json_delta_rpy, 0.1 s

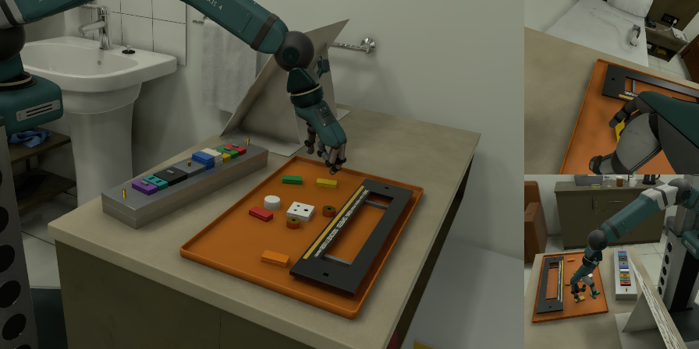R 287 -668 48, 35 22 -91, -30 -89 -33, 35, tips 15 13 124, 15 81 126, 7 43 74. Base. Camera -664 -1007 475, 81 40 -43, 47 -88 6

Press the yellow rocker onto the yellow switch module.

{"arm": {"position": {"x": -1.7, "y": -2.1, "z": 1.1}, "rotation": {"roll": -0.7, "pitch": 0.6, "yaw": 2.3}}}
